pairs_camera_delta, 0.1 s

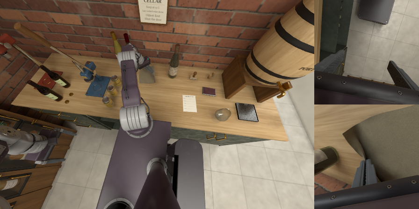R -47 -293 927, 53 32 79, -85 24 47, 2. L -457 214 533, 0 42 91, -13 90 -42, 110. Camera 759, 0 -42 -91

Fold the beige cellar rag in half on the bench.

R: position x=+0 y=+0 z=+0 grip=-2 | L: position x=+0 y=+0 z=+0
